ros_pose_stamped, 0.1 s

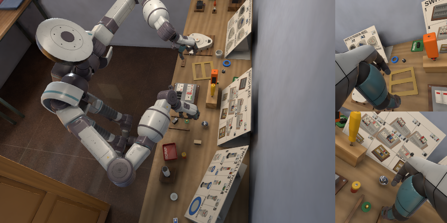R 693 -41 126, -4 -1 -100, 100 2 -4, 41, tips 21 16 153, 22 100 155, 9 54 93. L 636 348 255, 0 0 -100, -85 -53 0, 41, tips 21 -16 153, 21 -101 154, 9 -54 92. Base. Camera 845 -699 1335, -21 48 -85, 97 20 -13
right_pose: {position: {x: 0.6931, y: -0.0407, z: 0.1257}, orientation: {x: -0.701, y: -0.713, z: 0.018, w: 0.013}}
right_gripper: {position: 0.0410}
right_thumb: {thumb_x: 0.0212, thumb_y: 0.0158, thumb_z: 0.1529}
right_index: {index_x: 0.0216, index_y: 0.1000, index_z: 0.1545}
right_middle: {middle_x: 0.0087, middle_y: 0.0543, middle_z: 0.0926}
left_pose: {position: {x: 0.6361, y: 0.3476, z: 0.2555}, orientation: {x: -0.874, y: 0.486, z: -0.001, w: 0.002}}
left_gripper: {position: 0.0411}
left_thumb: {thumb_x: 0.0213, thumb_y: -0.0160, thumb_z: 0.1530}
left_index: {index_x: 0.0208, index_y: -0.1007, index_z: 0.1541}
left_middle: {middle_x: 0.0088, middle_y: -0.0543, middle_z: 0.0924}
base: {forward: 0.0000, left: 0.0000, turn_left: 0.000}

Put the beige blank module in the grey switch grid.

right_pose: {position: {x: 0.7276, y: -0.0955, z: 0.1231}, orientation: {x: -0.701, y: -0.713, z: 0.006, w: 0.007}}
right_gripper: {position: 0.0413}
right_thumb: {thumb_x: 0.0211, thumb_y: 0.0157, thumb_z: 0.1529}
right_middle: {middle_x: 0.0087, middle_y: 0.0547, middle_z: 0.0923}
left_pose: {position: {x: 0.6359, y: 0.3478, z: 0.2551}, orientation: {x: -0.874, y: 0.486, z: 0.000, w: 0.002}}
left_gripper: {position: 0.0414}
left_thumb: {thumb_x: 0.0213, thumb_y: -0.0158, thumb_z: 0.1530}
left_index: {index_x: 0.0209, index_y: -0.1014, index_z: 0.1545}
left_middle: {middle_x: 0.0088, middle_y: -0.0547, middle_z: 0.0922}
